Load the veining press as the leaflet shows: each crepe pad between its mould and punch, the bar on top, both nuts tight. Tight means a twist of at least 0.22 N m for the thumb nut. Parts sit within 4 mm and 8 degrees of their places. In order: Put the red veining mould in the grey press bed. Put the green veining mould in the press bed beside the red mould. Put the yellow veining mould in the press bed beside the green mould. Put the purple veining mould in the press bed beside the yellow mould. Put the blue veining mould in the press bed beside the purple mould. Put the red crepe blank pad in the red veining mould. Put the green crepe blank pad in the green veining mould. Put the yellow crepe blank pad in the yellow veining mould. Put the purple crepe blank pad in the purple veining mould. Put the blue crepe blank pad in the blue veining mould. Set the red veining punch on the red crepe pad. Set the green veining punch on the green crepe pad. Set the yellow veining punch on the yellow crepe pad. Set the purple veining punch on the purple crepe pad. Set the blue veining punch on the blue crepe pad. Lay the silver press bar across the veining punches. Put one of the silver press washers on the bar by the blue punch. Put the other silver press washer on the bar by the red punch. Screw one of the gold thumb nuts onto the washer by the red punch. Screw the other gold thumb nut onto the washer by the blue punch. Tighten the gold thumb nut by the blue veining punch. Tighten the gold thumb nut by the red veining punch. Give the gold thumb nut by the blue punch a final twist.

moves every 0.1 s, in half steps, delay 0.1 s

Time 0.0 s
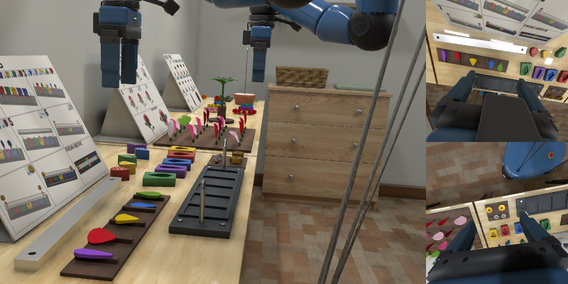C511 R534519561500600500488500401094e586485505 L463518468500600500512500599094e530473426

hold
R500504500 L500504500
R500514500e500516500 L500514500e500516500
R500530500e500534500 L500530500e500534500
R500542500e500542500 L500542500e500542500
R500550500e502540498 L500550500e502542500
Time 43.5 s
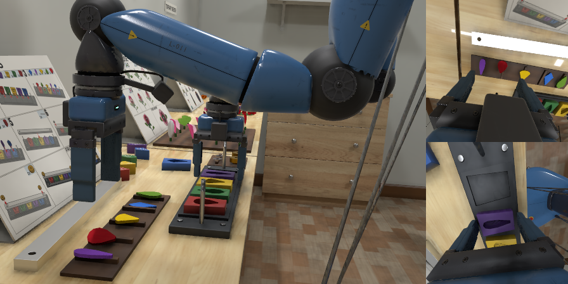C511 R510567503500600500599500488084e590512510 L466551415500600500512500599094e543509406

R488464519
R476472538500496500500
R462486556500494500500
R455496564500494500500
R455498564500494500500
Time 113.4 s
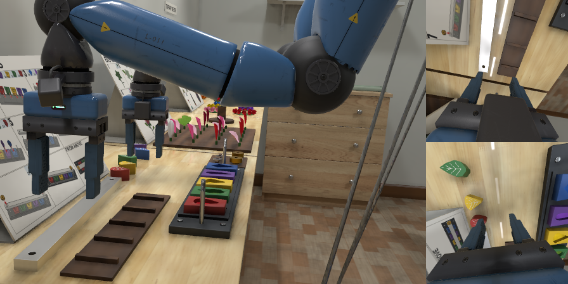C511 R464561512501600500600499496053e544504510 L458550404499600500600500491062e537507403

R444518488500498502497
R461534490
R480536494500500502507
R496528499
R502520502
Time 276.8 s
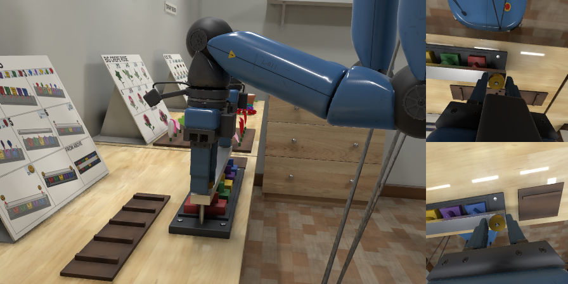C511 R514556533500600500509500600041e588512507 L503556439500600500479500402041e571512401

hold
hold
hold
R500498500500488500500 L500500500500488500500
R498498498500468500500 L500500500500468500500
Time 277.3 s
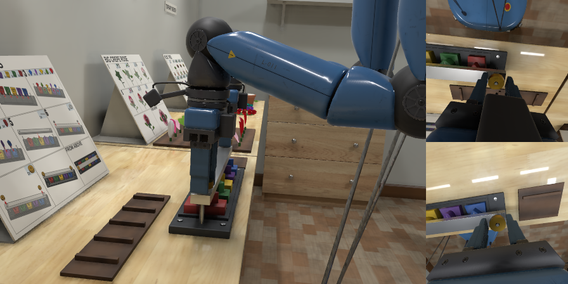C511 R514556533500600500505500600041e588512507 L503556439500600500483500401041e571512401

R498498498500442500500 L498500500500444500500
R500498500500418500500 L498498500500418500500
R500498500500406500500 L500498500500404500500
R500500500500402500500 L500500500500402500500
R500500500500400500500 L500500500500402500500
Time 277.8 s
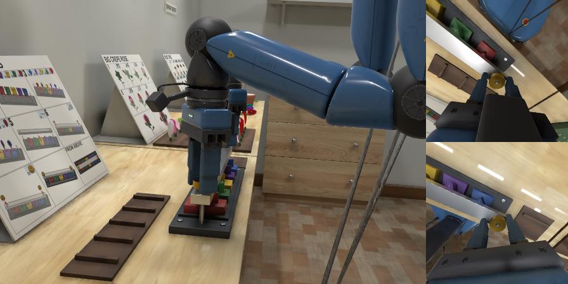C511 R514556533500600500434500575041e588512507 L502556439500600500556500417041e571512401

R500500500500400500500 L500500500500400500500
R500500500500400500500 L500498500500400500500
R500502500500402500500 L500498502500400500500
R500502500500402500500 L500498502500402500500
R500500500500400500500 L500500500500402500500
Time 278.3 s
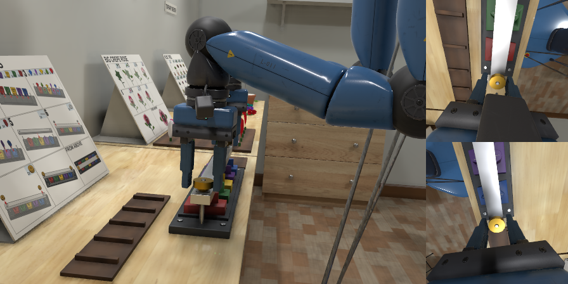C511 R514556533500600500401500489041e588512507 L502556439500600500600500498041e571512401

R500500502500400500500 L500500500500400500500
R500500502500402500500 L502498500500400500500
R500500500500402500500 L502498500500402500500
R500498500500400500500 L500500500500400500500
R500498500500400500500 L500500500500400500500
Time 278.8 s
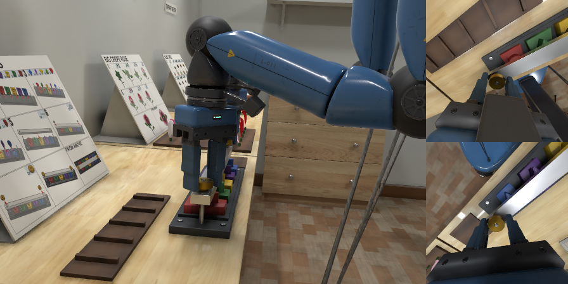C511 R514556533500600500452500412041e588512507 L502556439500600500558500581041e571512401

R500500500500400500500 L500500500500402500500
R500500500500402500500 L500500500500402500500
R500500500500402500500 L500498500500400500500
R500500500502400500500 L500498500500400500500
R502500500502400500500 L500500500500402502500
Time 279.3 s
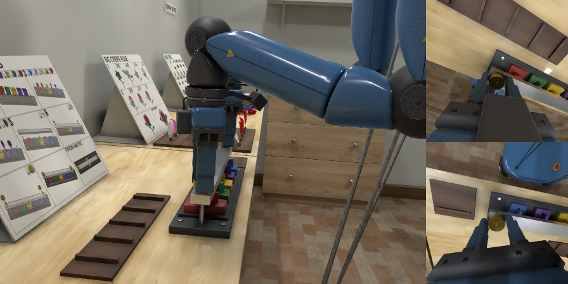C511 R514556533500600500553500415041e588512507 L502556439500600500458501591041e571512401

R502498500500400500500 L500502500500402502500
R500498500500400500500 L502500500500400500500
R500500500500402500500 L502500500502400500500
R500500500500402500500 L500500502500400500500
R500498500500400500500 L500500500500400500500
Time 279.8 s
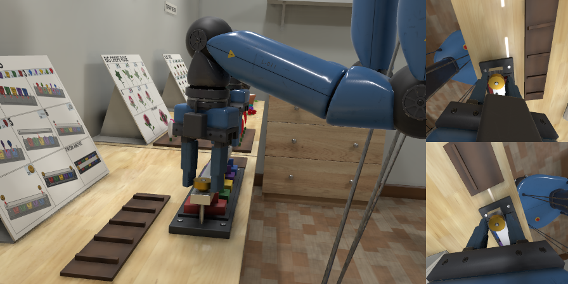C511 R514556533500600500599500484041e588512507 L503556439500600500404500527041e571512401

R500498500500400500500 L498498500500400500500
R500500500500402500500 L498498500500402500500
R500500502500402500500 L498500500500402500500
R500500502500412500500 L500500500500412500500
R500500500500432500500 L500500500500432500500
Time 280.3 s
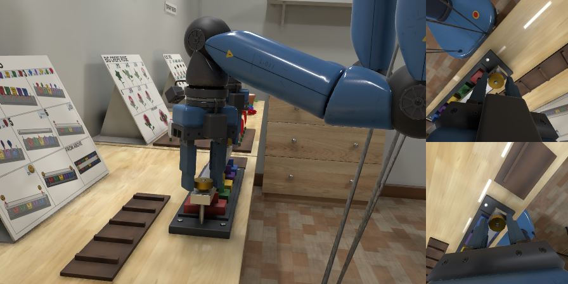C511 R514556534500600500572500570041e588512507 L502556439500600500420500440041e571512402

R500500498500456500500 L500500500500458500500
L500500500500482500500
hold
hold
R500500500500500500497 L500498500500502500497
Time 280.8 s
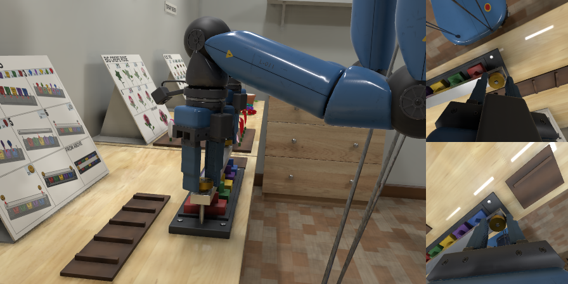C511 R514556533500600500557500582041e588512507 L502556439500600500434500425041e571512402

hold
hold
R500500500500500500497
L502500500500500500497
R500500500500500500497
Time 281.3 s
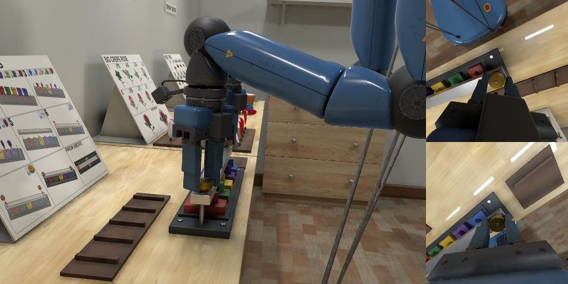C511 R514556533500600500557500582035e588512508 L502556440500600500433500426035e571512402

L500500498500500500497
R500498498500500500497
L498500498500500500497
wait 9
R500498498500520500500 L500500498500518502500
R500500498500542500500 L500500498500540502500
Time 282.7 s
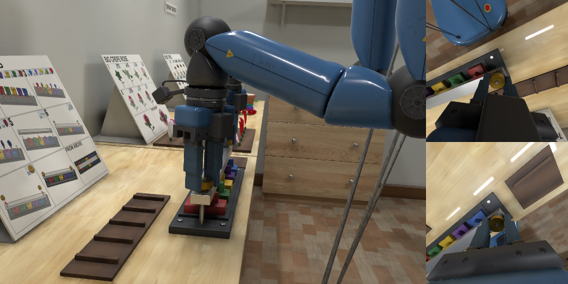C511 R514556534500600500562500579032e588512507 L502556440500600500429500430033e571512401

R500500498500564500500 L500500498500564500500
R500500500500582500500 L500500498500582500500
R500500500500590500500 L500500498500590500500
R500500498500588500500 L500502498498588500500
R500498498500572500500 L499500496498572500500
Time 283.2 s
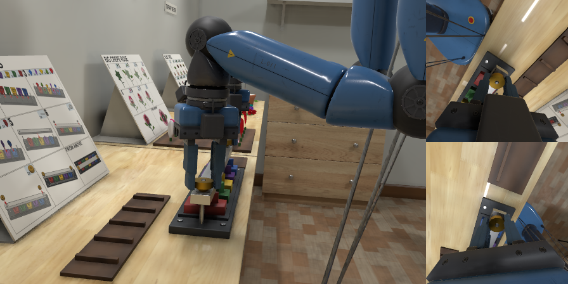C511 R514556534500600500597500524032e588512507 L503556440500600500401500488033e571512401

R502498498500550500500 L499500496500552500500
R502498498500526500500 L497500497500528500500
hold
hold
R500498498500522500500 L497500497500522500500
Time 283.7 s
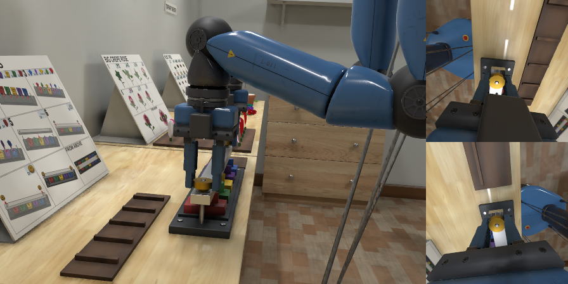C511 R514556534500600500600500492032e588512507 L503556440500600500402500520033e571512401

R500498498500548500500 L497500497500548500500
R502498498500572500500 L498500498500572502500
R502498498500592500500 L498500498500592502497
R502498498500600500500 L498500498500602500500
R502498498500598500500 L498500498500600500500
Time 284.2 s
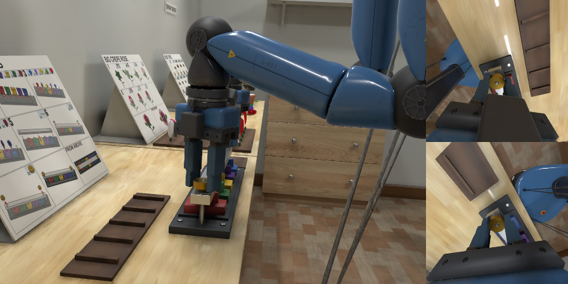C511 R514556534500600500576500435032e588512507 L503556439500600500432500574032e571512401

R500498498500580500500 L498500500500582500497
R500498498500558500500 L500500498500558500500
R500498498500532500500 L500500498500530502500
hold
hold
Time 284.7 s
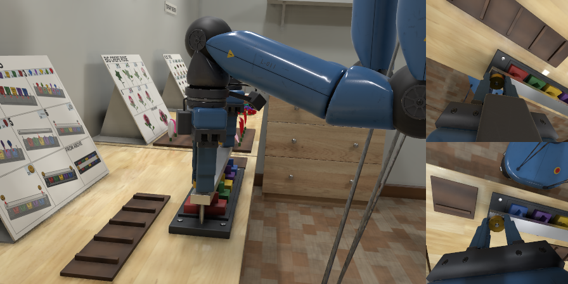C511 R514556534500600500529500404032e588512507 L503556439500600500482500598031e571512401

L500500498500500500500
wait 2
R500498498500522500500 L500500498500522500500
R500496498500546500500 L500500498500546500500
R500496498500572500500 L500500500500572500500
R502498498500592500500 L500498500500592500500
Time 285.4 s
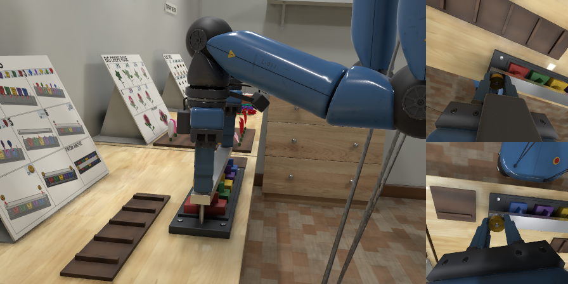C511 R514556534500600500505500400032e588512507 L503556439500600500507500600031e571512401

R502498498500600500500 L500498500500602500500
R502498498500600500500 L500498500500600500500
R500496498500582500500 L500498500500580500500
R500496498500558500500 L500498498500558500500
R500496498500530500500 L500498498500532500500
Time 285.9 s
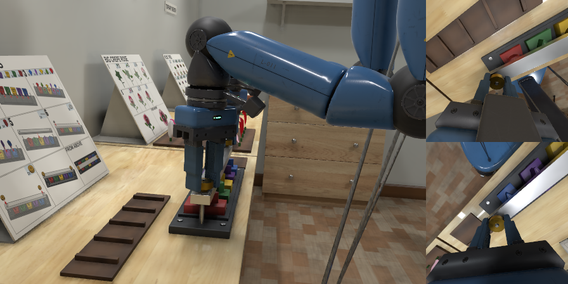C511 R514556534500600500425500434032e588512507 L503556440500600500582500557031e571512401

hold
hold
R500496498500522500500 L502498498500520500500
R500496498500546500500 L502498498500546500500
R500496498500570500500 L502498498500572500500
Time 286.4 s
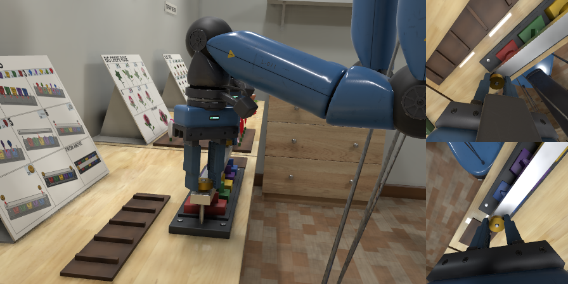C511 R514556534500600500415500447032e588512507 L503556440500600500590500543031e571512401

R500496498500592500500 L500498498500590500500
R500498498500600500500 L500500498500598500500
R502498498500598500500 L500500498500598500500
R502498498500580500500 L500500498500580500500
R502498498500556500500 L500500498500556500500
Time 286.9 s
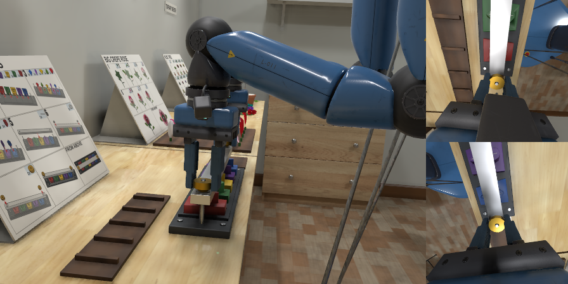C511 R514556534500600500404500528032e588512507 L503556440500600500592500460031e571512401

R502498498500530500500 L500500498500530500500
hold
hold
R502498498500522500500 L500500498500520500500
R500496500500548500500 L500500498500546500500
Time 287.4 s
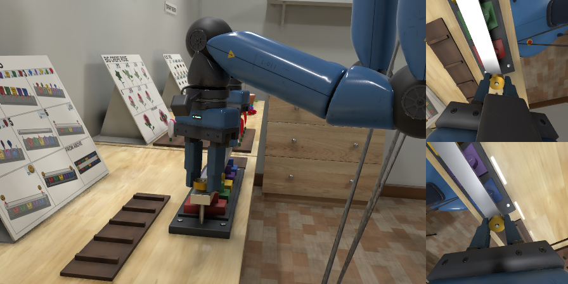C511 R514556534500600500413500549032e588512507 L503556440500600500581500441031e571512401

R500496500500572500500 L500500498500572502500
R500496500500590500500 L498500498500590502500
R500496500500598500500 L498500498500598500500
R500496500500598500500 L498500498500598500500
R500496500500580500500 L498500498500580500500
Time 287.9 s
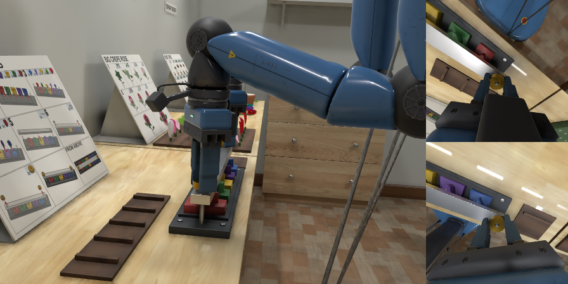C511 R514556534500600500472500596032e588512507 L503556439500600500515500401031e571512401

R500496500500556500500 L498500500500556502500
R500496500500530500500 L498500500500530502500
hold
L498500500500502500500
hold
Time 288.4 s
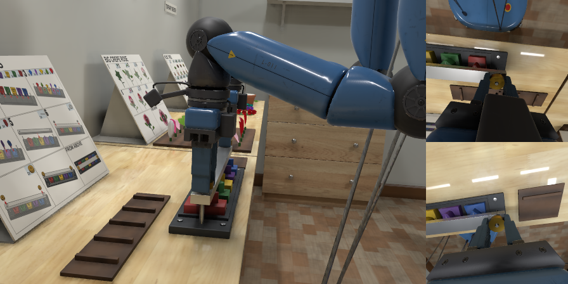C511 R514556534500600500508500600032e588512507 L503556439500600500480500402031e571512401

hold
hold
R500494500
hold
R500492500
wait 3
R500496500500502500509 L498500500500500500510
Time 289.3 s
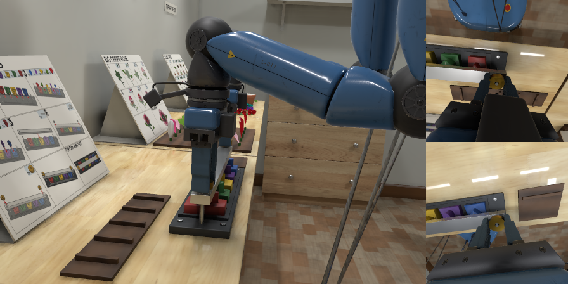C511 R514556534500600500508500600032e588512507 L503556439500600500480500402031e571512401

hold
hold
R502498500
hold
hold
R500500500500488500500 L502500500500488500500
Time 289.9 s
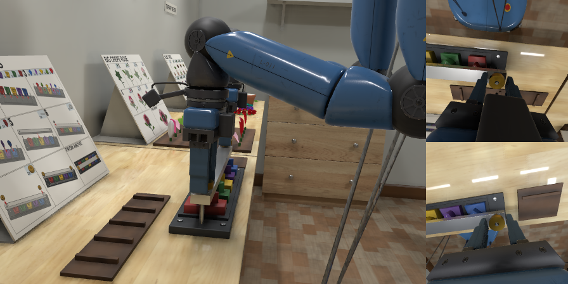C511 R514555534500600500509500600041e588512507 L503556439500600500479500402041e571512401

R500502498500466500500 L502500500500468500500
R502502498500440500500 L500500500500444500500
R502500500500416500500 L500500500500418500500
R500498500500400500500 L500498500500404500500
R500498500500396500500 L500498498500402500500
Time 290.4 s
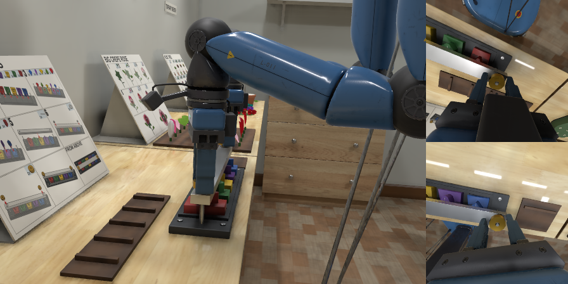C511 R514556534500600500456500590041e588512507 L503556439500600500531500405041e571512401

R500500500500396500500 L500498498500400500500
R500500500500396500500 L500500500500400500500
R500500500500396500500 L500500500500400500500
R500498500500396500500 L500500500498402500500
R500498500500396500500 L500500500500402500500
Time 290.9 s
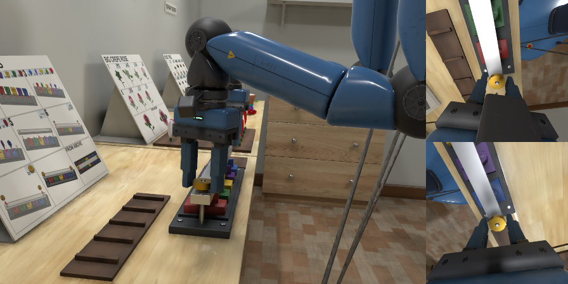C511 R514556534500600500401500511041e588512507 L503556439500600500596500471041e571512401

R500500500500396500500 L498500500500400500500
R500500500500396500500 L498498500500400500500
R500500500500396500500 L500498500500402500500
R500498500500396500500 L502498500500400500500
R500500498500398498500 L500500500500400500500
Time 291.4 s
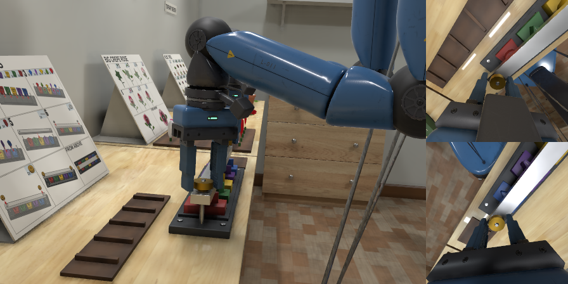C511 R514556534500600500446500416041e588512507 L502556439500600500573500569041e571512401

R500500498500396498500 L500500500500402500500
R500500500500396500500 L500500500500402500500
R500498502500396500500 L500500500500400500500
R500498500500396500500 L500500500500400500500
R500500500500396500500 L500500500500400500500
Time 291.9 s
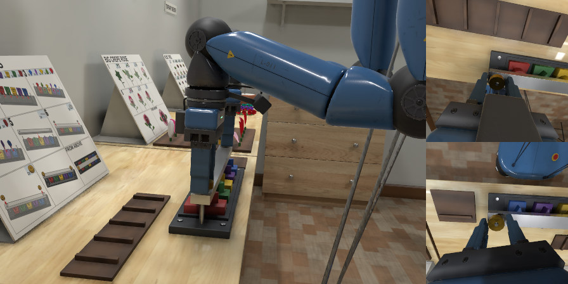C511 R514556533500600500532500405041e588512508 L502556439500600500495500600041e571512401

R500500500500396500500 L502500500500400500500
R500498500500408500500 L502500500500402500500
R500498500500430500500 L502500500500402500500
R500500500500456500500 L500500500500412502500
R500500500500482500500 L500500500500432502500
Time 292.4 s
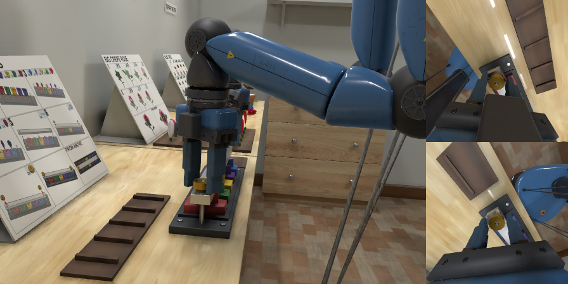C511 R514555533500600500591500459041e588512508 L503556439500600500416501555041e571512401

L500500500500458500500
L500498500500482500500
hold
hold
R500500500500500500494 L500500500500500500494
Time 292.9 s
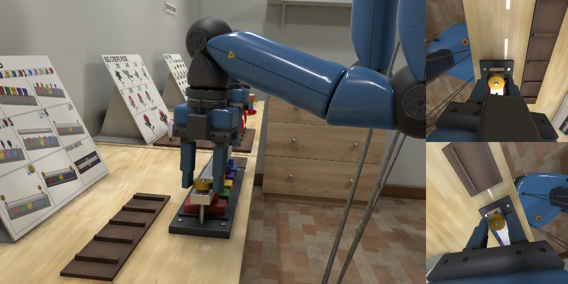C511 R514556533500600500593500463041e588512508 L503556439500600500405500530041e571512401

hold
hold
L500500500502502500494
R500498500500500500494
L500500500500500500494
hold
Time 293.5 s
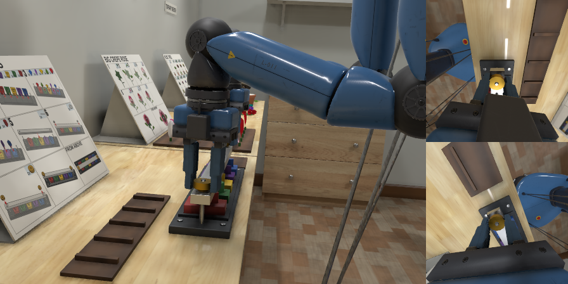C511 R514556533500600500593500463033e588512508 L503556439500600500405500530032e571512401

L500500500500500500494
R500498500500500500494
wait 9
R500500500
hold
hold
R502500500500512500500 L500500500500512500500
R502500500500522500500 L500500500500524500500
R502500500500526500500 L500498500500528500500
R500500502500526500500 L500498500500528500500
